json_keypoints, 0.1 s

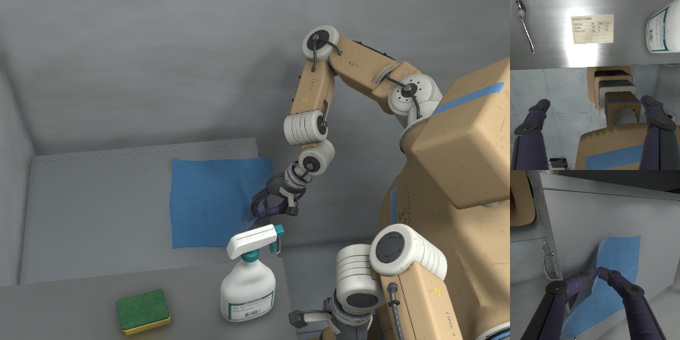R 313 -332 801, 49 -2 -87, 87 -11 48, 0, tips 0 -4 146, 0 8 148. L 272 148 1108, 0 0 -100, 0 -100 0, 126, tips 0 75 146, 0 -74 147. Camera 489 524 2074, -11 -61 -78, -99 14 3
{"right": {"points": [254.8, -328.8, 906.3, 304.3, -330.5, 796.6, 321.7, -332.7, 806.3], "thumb": [0.0, -4.2, 146.4], "index": [0.0, 8.3, 147.7]}, "left": {"points": [272.2, 147.9, 1227.7, 272.0, 75.3, 1107.5, 272.0, 221.4, 1108.0], "thumb": [0.0, 74.6, 146.0], "index": [0.0, -74.0, 146.5]}}

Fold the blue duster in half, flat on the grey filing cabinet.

{"right": {"points": [300.8, -328.7, 926.2, 340.2, -333.0, 812.5, 358.2, -336.4, 820.6], "thumb": [0.0, 31.0, 119.8], "index": [0.0, -41.0, 106.4]}, "left": {"points": [272.6, 148.2, 1228.0, 272.4, 75.3, 1107.9, 272.5, 221.4, 1108.1]}}
